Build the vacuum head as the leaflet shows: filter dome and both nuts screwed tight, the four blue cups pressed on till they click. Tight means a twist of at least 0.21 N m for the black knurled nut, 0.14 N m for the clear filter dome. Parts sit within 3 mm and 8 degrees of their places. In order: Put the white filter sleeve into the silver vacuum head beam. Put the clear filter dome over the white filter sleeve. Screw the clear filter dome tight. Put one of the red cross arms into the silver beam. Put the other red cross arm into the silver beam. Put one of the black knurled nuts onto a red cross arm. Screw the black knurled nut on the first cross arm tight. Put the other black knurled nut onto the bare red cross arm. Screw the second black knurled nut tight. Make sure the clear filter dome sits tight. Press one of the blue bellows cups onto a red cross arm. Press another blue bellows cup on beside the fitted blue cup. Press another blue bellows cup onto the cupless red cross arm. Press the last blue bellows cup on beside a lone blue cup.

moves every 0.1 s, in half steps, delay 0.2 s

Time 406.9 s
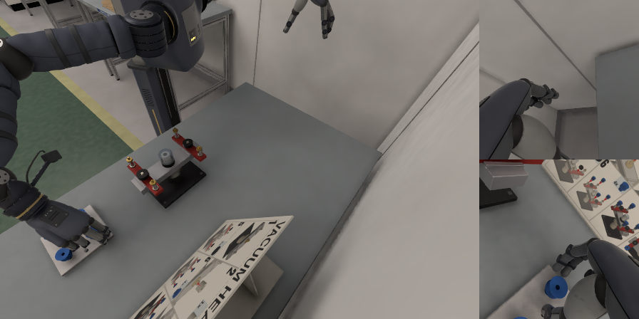C552 R414639298500600500594500467047t515516624i524577625m507578625r490540567l479539560e366569374 L553569429500600500403500523096t515512623i521394624m504394625r487393622l472396602e536540513

Rt500505500i500495500m500495500
hold
Ri500495500m500495500
Rt500504500i500495500m500495500
Ri500495500m500495500
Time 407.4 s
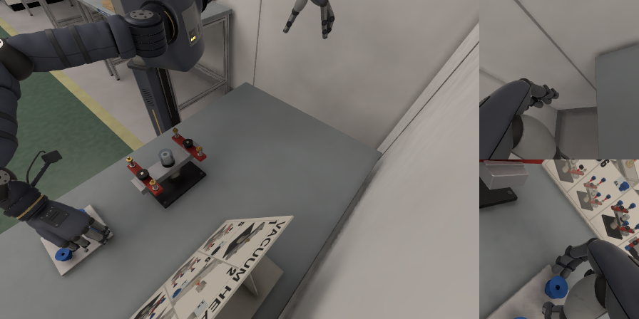C552 R414639298500600500594500467038t515520624i524572625m507573625r490540567l479539560e366569374 L553569429500600500403500523096t515512623i521394624m504394625r487393622l472396602e536540513

Rt500503500i500495500m500495500
Rt500503500i500495500m500495500
Rt500504500i500495500m500495500
Rt500504500i500495500m500495500
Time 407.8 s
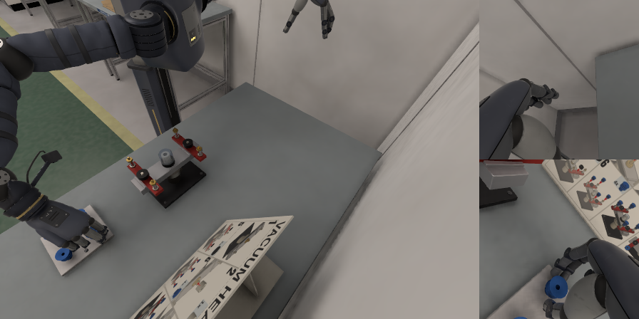C552 R414639298500600500594500467028t515523624i524566625m507567625r490540567l479539560e366569374 L553569429500600500403500523096t515512623i521394624m504394625r487393622l472396602e536540513

Rt500504500i500495500m500495500
Rt499500500i500499500m500499500
Rt500506499i499498499m500498499r500500499l500501499
Rt501512497i499496498m499496497r500500497l501500498
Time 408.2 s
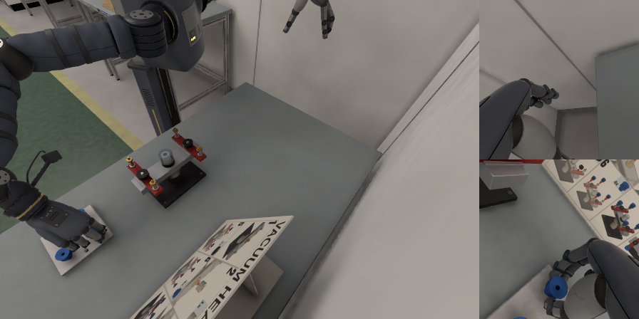C552 R414639298500600500594500467023t515525625i524563626m507563626r490540567l479539560e366569374 L553569429500600500403500523096t515512623i521394624m504394625r487393622l472396602e536540513

Rt502515496i499494498m499494497l501500497
Ri499493498r500500497l501500497
Ri499492498m500493498r500500497
Rt501513497r500500497l501500497
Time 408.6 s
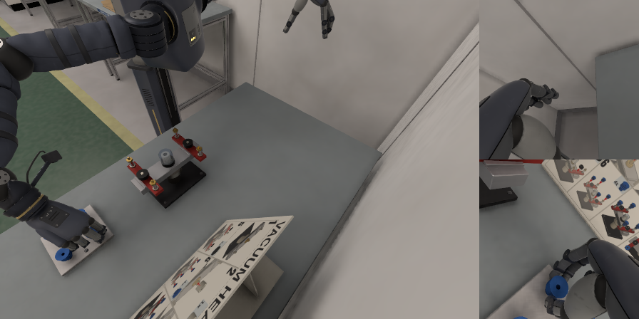C552 R414639298500600500594500467021t515527624i524563625m506563625r490540564l479539557e366569374 L553569429500600500403500523096t515512623i521394624m504394625r487393622l472396602e536540513

Rr500500497l500500498
Rr500500497l500500498
Rr500500497l500500498
hold
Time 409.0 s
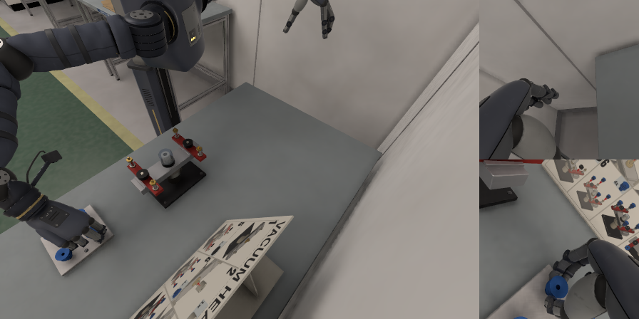C552 R414639298500600500594500467021t515527624i524562625m506562625r490540560l479539554e366569374 L553569429500600500403500523096t515512623i521394624m504394625r487393622l472396602e536540513

hold
R500496500r500501499l500501499
R500492502
R500490502
R500490502r499501499l500501499
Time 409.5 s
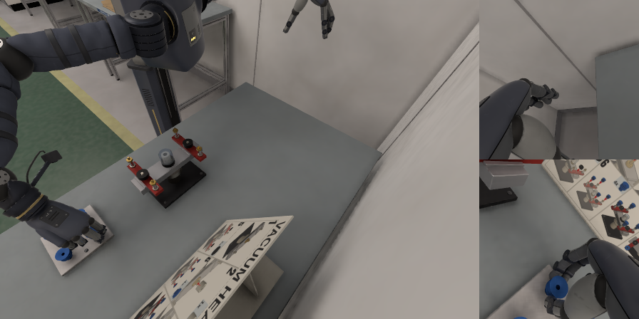C552 R414639298500600500594500467021t515527624i524562625m506562625r491540558l479540552e366568374 L553569429500600500403500523096t515512623i521394624m504394625r487393622l472396602e536540513

R500490500
R500490500
R498490500r500501499l500501499
R498492502
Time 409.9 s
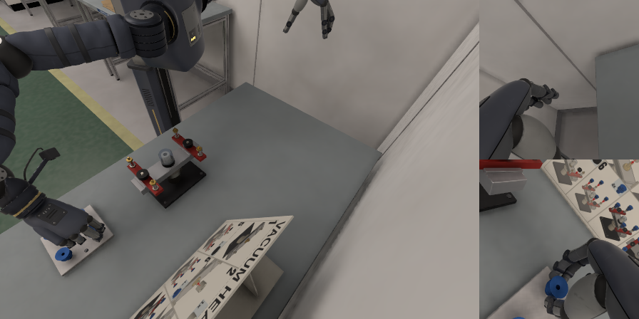C552 R414637298500600500594500467021t515527624i524562625m506562625r490541557l478541551e366567375 L553569429500600500403500523096t515512623i521394624m504394625r487393622l472396602e536540513

hold
Rr500502499
hold
hold
